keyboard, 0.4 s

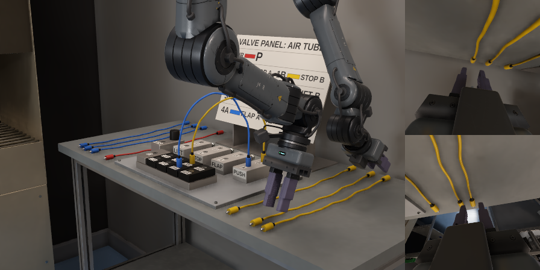R 154 417 1006, -27 93 -23, 64 0 -77, 28. L 462 416 1265, 61 60 51, -64 0 77, 28. Base. Camera 472, 0 25 97, 100 1 0

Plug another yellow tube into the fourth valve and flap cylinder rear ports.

R> a11 f32 s7 L> d19 f32 w17
